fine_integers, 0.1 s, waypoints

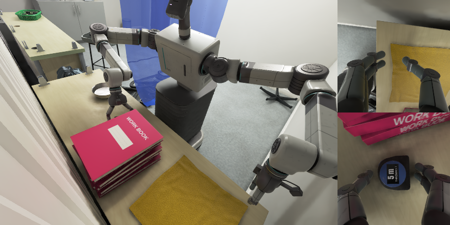R 562 14 27, 15 43 -89, 94 -33 0, 91, tips 0 -55 145, 12 53 146, -12 54 147. L 434 670 100, 4 9 -99, 100 6 5, 36, tips 0 27 146, 12 -26 146, -12 -26 147. Camera 832 559 633, -57 -48 -67, -71 70 11
56243,1442,2669,-22931,-16280,-5527,9146,0,-5479,14532,1152,5336,14621,-1151,5418,14665,43427,67007,9980,-21257,-22595,-1489,3634,0,2731,14551,1151,-2615,14640,-1152,-2609,14656

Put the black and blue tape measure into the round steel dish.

56210,1420,2685,-22934,-16282,-5519,7853,0,-4679,14532,1151,4736,14621,-1151,4918,14665,43328,67100,9951,-21343,-22558,-1516,3625,0,2683,14539,1151,-2554,14636,-1152,-2544,14650
